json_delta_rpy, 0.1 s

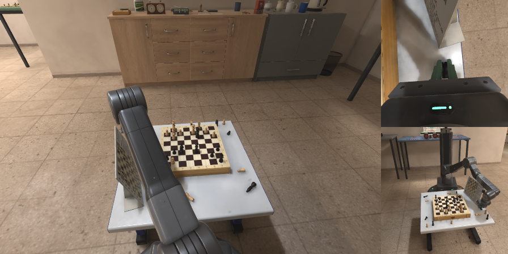R 602 287 419, -50 -5 -86, -10 99 0, 12. Base. Camera -81 2 1075, 79 0 -61, 1 -100 0

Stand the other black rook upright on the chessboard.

{"arm": {"position": {"x": -0.7, "y": -1.1, "z": 17.3}, "rotation": {"roll": -0.3, "pitch": -0.1, "yaw": -0.5}, "grip": 0.07}}
